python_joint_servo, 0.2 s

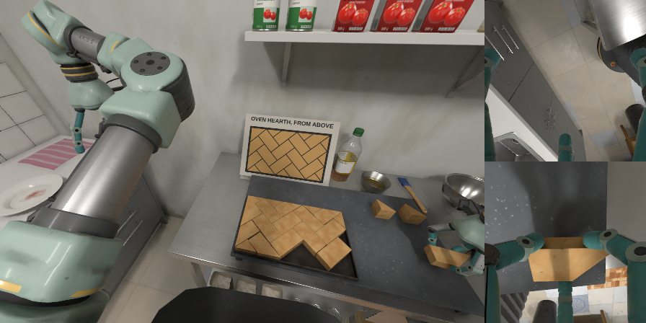R joints 84 79 -93 92 -121 97 -63, 417 -541 115, 1 0 -100, -68 -73 0, 57, tips 0 -35 146, 30 13 145, -36 21 147. L joints 112 -10 84 80 -63 -129 62, 485 433 380, 0 0 -100, 0 -100 0, 142, tips 0 82 147, 71 -41 147, -71 -41 147. Torso joints 483. Base. Camera 112 10 631, 77 11 -63, 14 -99 0
right.servo_j([1.469, 1.387, -1.624, 1.609, -2.114, 1.689, -1.104])
right.gripper.move(0.057)
right.move_thumb(0.000, -0.035, 0.146)
right.move_index(0.030, 0.013, 0.145)
right.move_middle(-0.036, 0.021, 0.147)
left.servo_j([1.948, -0.168, 1.463, 1.402, -1.106, -2.250, 1.086])
left.gripper.move(0.142)
left.move_thumb(0.000, 0.082, 0.147)
left.move_index(0.071, -0.041, 0.147)
left.move_middle(-0.071, -0.041, 0.147)
torso.move(0.483)
base.move(0.000, 0.000, 0.000)

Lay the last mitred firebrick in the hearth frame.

right.servo_j([1.532, 1.390, -1.618, 1.745, -2.154, 1.785, -0.954])
right.gripper.move(0.041)
right.move_thumb(0.000, -0.028, 0.144)
right.move_index(0.021, 0.013, 0.143)
right.move_middle(-0.021, 0.011, 0.142)
left.servo_j([1.950, -0.167, 1.464, 1.400, -1.107, -2.250, 1.087])
